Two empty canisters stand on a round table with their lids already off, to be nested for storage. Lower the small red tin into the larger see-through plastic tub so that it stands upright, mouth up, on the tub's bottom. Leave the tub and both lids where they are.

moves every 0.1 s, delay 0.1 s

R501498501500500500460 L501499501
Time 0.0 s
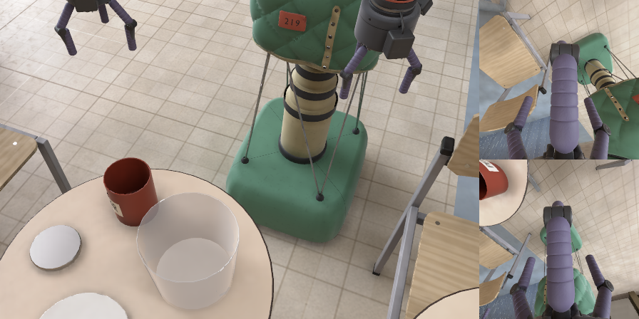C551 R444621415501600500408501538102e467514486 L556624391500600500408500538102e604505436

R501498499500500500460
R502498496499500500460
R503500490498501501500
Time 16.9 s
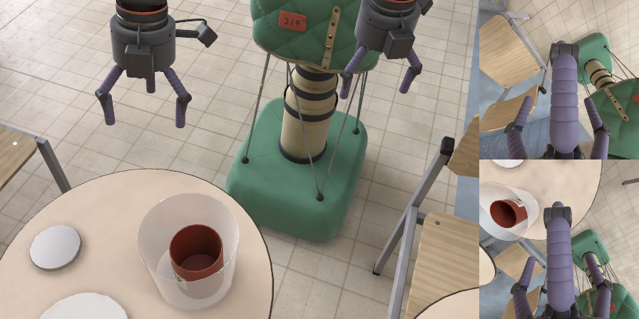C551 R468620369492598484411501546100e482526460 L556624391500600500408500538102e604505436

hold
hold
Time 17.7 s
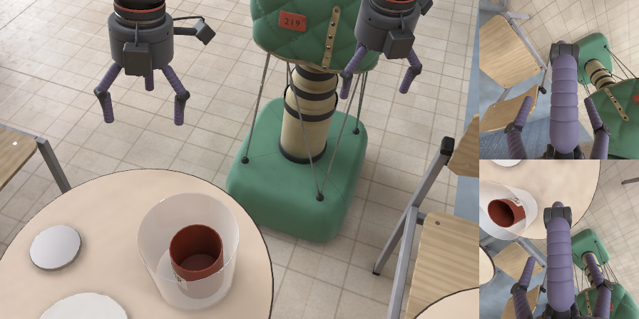C551 R468620370493598484411501546100e481526460 L556624391500600500408500538102e604505436

hold
hold
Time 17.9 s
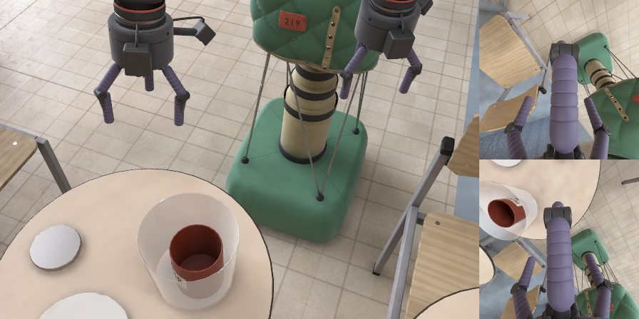C551 R468620370493598484411501546100e481527460 L556624391500600500408500538102e604505436

hold
hold
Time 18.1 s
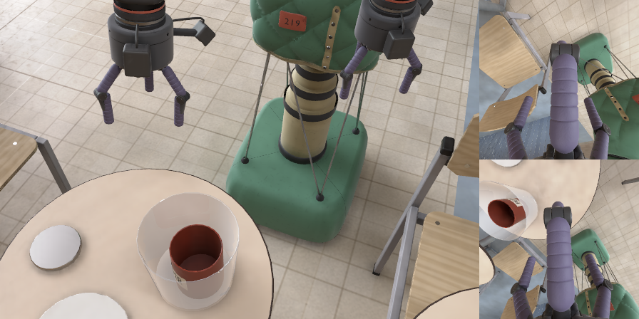C551 R468620370493598484411501546100e481527460 L556624391500600500408500538102e604505436

hold
hold
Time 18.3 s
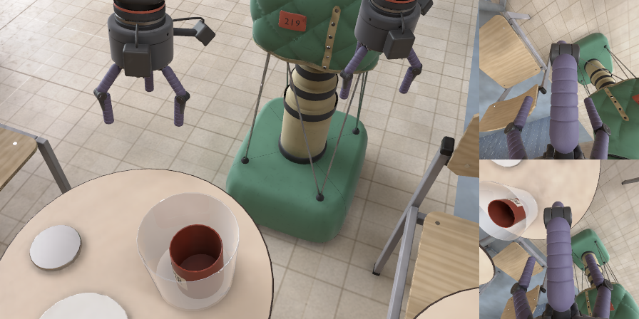C551 R468620370493598484411501546100e481527460 L556624391500600500408500538102e604505436

hold
hold
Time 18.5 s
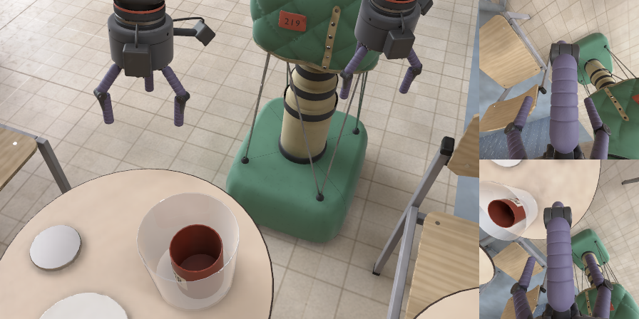C551 R468620370493598484411501546100e481527460 L556624391500600500408500538102e604505436

hold
hold
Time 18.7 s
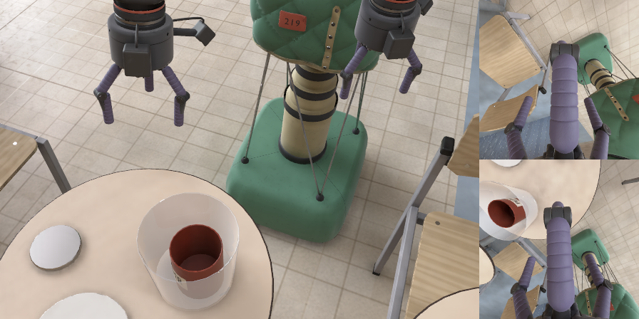C551 R468620370493598484411501546100e481526460 L556624391500600500408500538102e604505436

hold
hold
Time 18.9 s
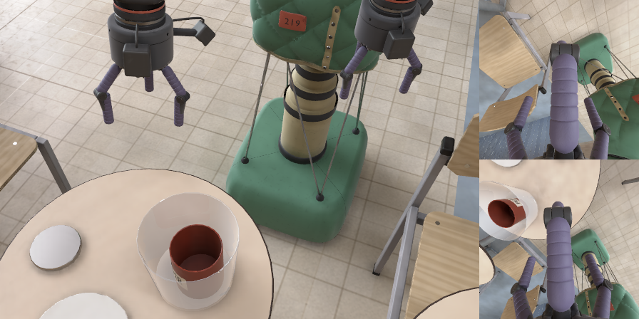C551 R468620370493598484411501546100e481526460 L556624391500600500408500538102e604505436

hold
hold
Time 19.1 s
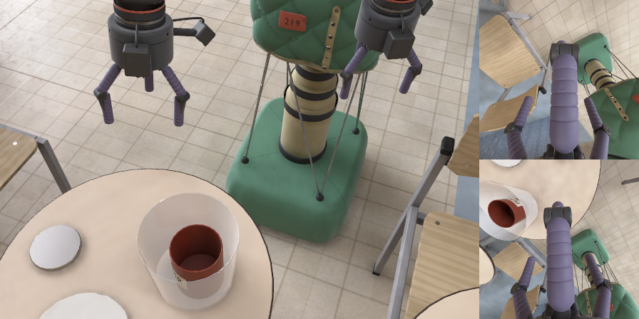C551 R468620370493598484411501546100e481526460 L556624391500600500408500538102e604505436

hold
hold
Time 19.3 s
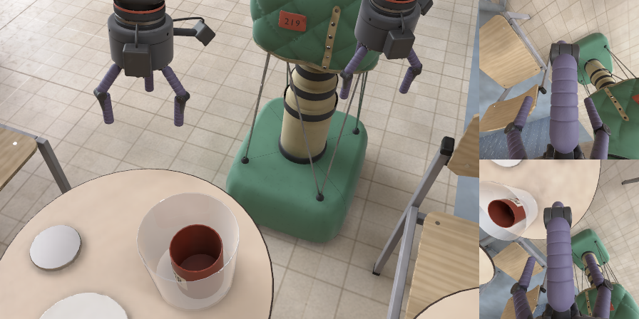C551 R468620370493598484411501546100e481526460 L556624391500600500408500538102e604505436

done
